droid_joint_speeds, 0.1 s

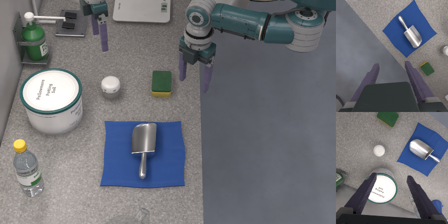R joints 69 38 -59 81 -107 102 -123, 406 -211 306, 2 5 -100, 34 94 5, 69. L joints 96 30 -94 96 -85 89 -103, 353 105 336, 0 0 -100, 19 -98 0, 58. Torso joints 834. Camera 1048 695 1278, -46 -45 -76, -72 69 3

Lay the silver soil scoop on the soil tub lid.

[-0.03, -0.21, 0.03, 0.01, -0.09, -0.08, 0.86, 0.13, 0.00, 0.26, -0.01, 0.05, -0.01, 0.01, 0.21, 0.33, 0.000]
